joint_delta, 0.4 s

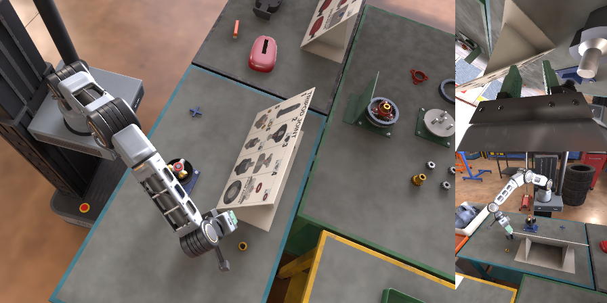R joints 35 54 61 38 75 3, 596 -242 159, 27 53 -80, -70 -46 -54, 40. Torso joints 524. Base. Camera 582 -511 1150, -3 44 -90, 97 24 9

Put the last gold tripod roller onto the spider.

R505521476530479667500 B500500500
